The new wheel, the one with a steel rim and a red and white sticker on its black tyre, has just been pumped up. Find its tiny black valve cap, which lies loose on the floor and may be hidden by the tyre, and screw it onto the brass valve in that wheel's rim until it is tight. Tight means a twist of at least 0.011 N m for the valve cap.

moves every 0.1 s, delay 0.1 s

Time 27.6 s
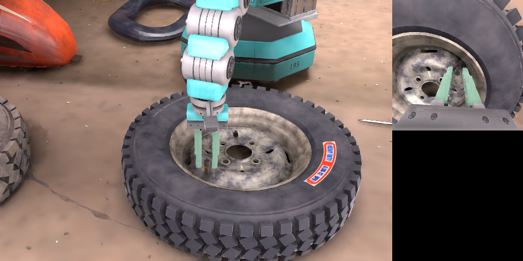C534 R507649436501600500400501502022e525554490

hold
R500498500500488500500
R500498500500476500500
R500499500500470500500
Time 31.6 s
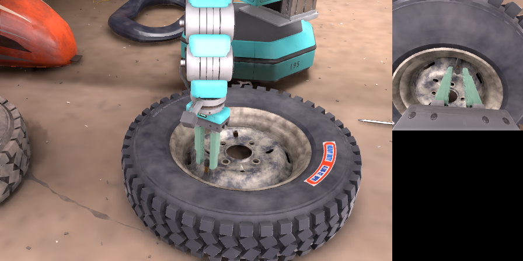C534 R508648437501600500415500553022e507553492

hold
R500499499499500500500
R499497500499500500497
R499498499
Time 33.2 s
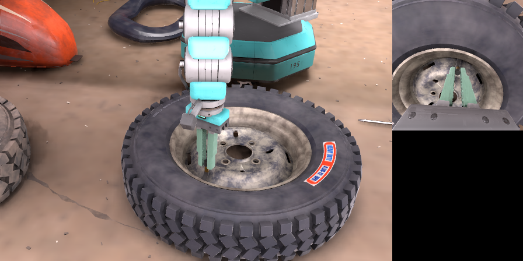C534 R507649436501600500418500557011e507552492

R500498500500522500500
R500498500500524500500
R500498500500526500500
R500498500500527500500
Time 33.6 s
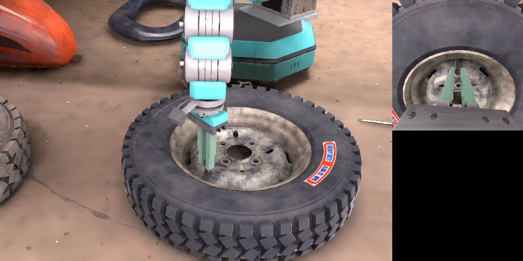C534 R507649436500600500443500582011e508550491

R501498500500529500500
R501498500500530501500
R501498500500531500500
R501498500499532500500
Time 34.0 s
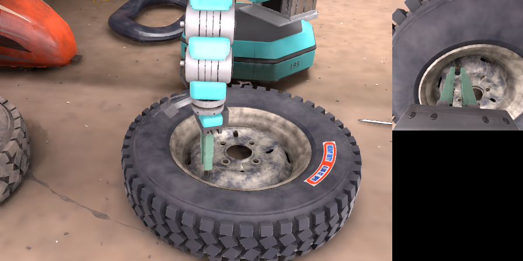C534 R507649436500600501485500599012e510548489

R501498500499533500500
R501498500500534500500
R501498500500535500500
R501498500500535500500
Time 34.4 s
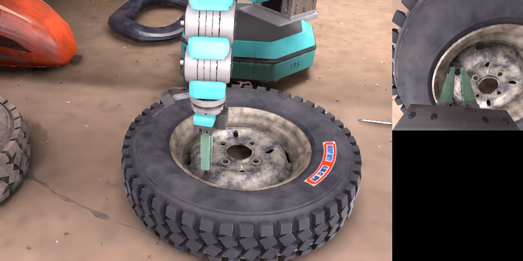C534 R507649436500600500535500594012e512545488

R501498500500536500500
R501498500500537500500
R501497500500538500500
R501497499500538500500
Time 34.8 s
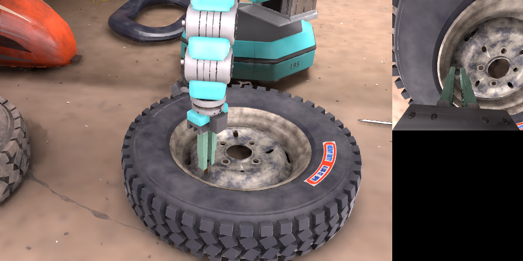C534 R507649437500600501584500555012e514545487

R501497499499539500500
R501497499499539500500
R501497500500539500500
R501497500500539500500
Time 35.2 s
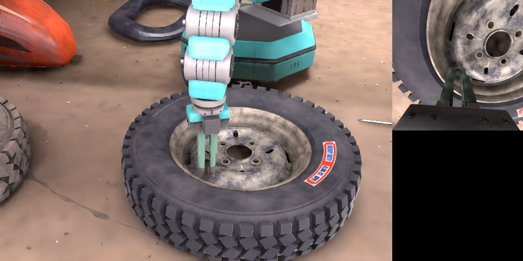C534 R507649437500600501600500507012e517545487

R501497500499540500500e513509501
R501497500500540500500
R501497499500539500500
R500498499500539500500
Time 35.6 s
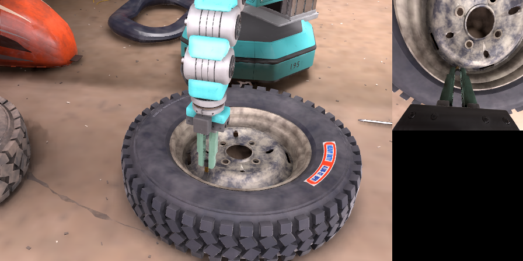C534 R508649437501600501582500443012e521548488

R500498499499540500500
R500498499499539500500
R500498499500539500500
R500498499500538501500e502505499
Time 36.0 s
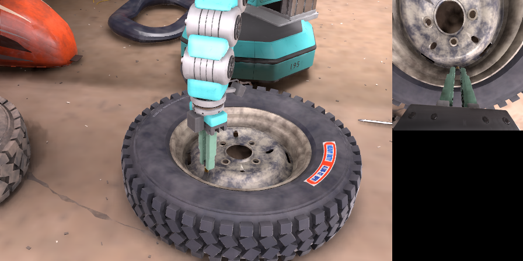C534 R508648436501600501543500410012e524551489

R499498499499538501500
R499498500499537500500e501502501
R500498500499536500500e499501499
R500498500500536500500
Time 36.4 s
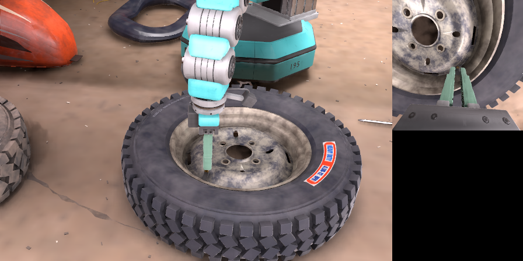C534 R508648436500600500488500401012e524551489

R500498500500535500500
R500498500500534500500e499500499
R500498500500533500500
R499498501500533500500
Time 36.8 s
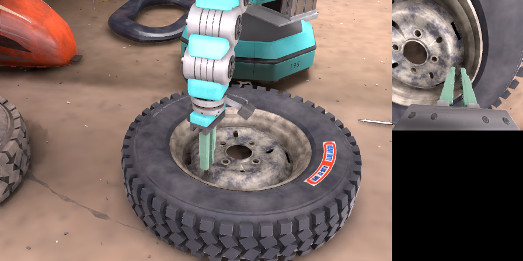C534 R507648436501600500440501420012e524551489

R500498501500532500500
R501498501500530500500
R500498501500528500500e499499499
R500498501500527500500
